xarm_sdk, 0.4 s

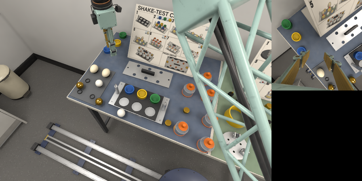R 784 -564 98, -2 1 -100, -71 70 2, 70. Base. Camera 404 -31 680, 20 -47 -86, -92 -39 0
arm.set_servo_cartesian([784.3, -564.4, 98.0, 178.7, -0.3, -134.7])
arm.set_gripper_position(338)
base.move(0.0, 0.0, 0.0)

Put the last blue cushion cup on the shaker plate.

arm.set_servo_cartesian([848.7, -614.2, 82.4, 180.0, -0.1, -134.8])
base.move(-0.1, 0.0, 0.0)
